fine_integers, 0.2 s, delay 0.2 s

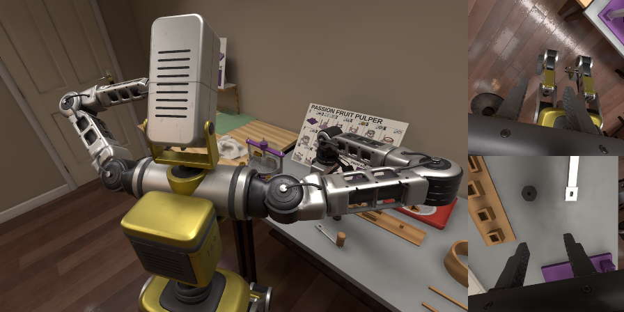R 354 -319 126, 0 1 -100, -86 51 0, 48. L 246 174 323, 0 0 -100, -4 -100 0, 48. Base. Camera -339 -269 704, 78 31 -54, 31 -95 -10
35424,-31884,12596,-15439,27287,63,4804,24628,17382,32284,31386,-650,14,4798,0,0,0

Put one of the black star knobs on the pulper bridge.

34045,-37250,5696,-9275,29945,54,4804,24633,17392,32276,31393,-651,13,4798,-1,-1,-2
